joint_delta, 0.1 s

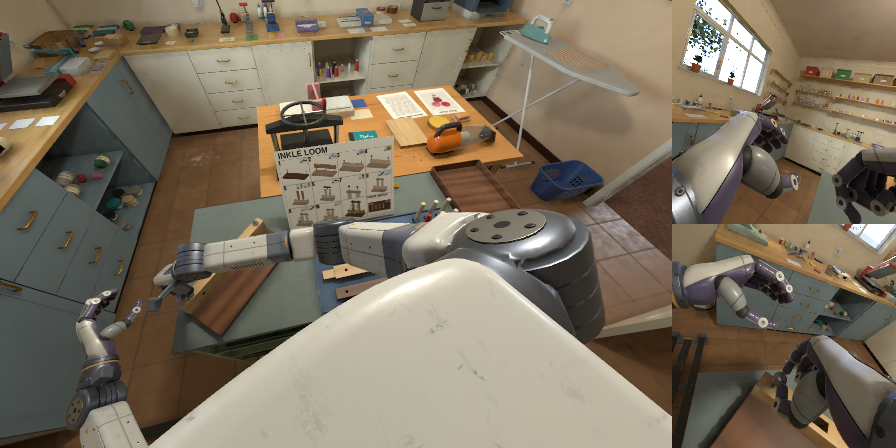R joints 44 -1 -71 69 30 -47 36, 532 187 962, -9 21 -97, 82 57 5, 7, tips 17 31 107, 18 61 108, 6 44 67, -10 42 60, -21 40 54. L joints -1 10 15 78 -56 35 116, 581 290 1006, 68 -67 -31, -70 -46 -55, 46, tips 15 -16 124, 20 -77 125, 4 -77 125, -13 -78 121, -28 -80 109. Torso joints 910. Base. Camera 107 -43 1610, 45 -34 -83, -61 -79 0

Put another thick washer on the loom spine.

R498501499499498502500497t499502499i500495498m500500500r500500500l500500499 L500500500500500500500501t500500500m500500500r500500500l500500501 B500500500
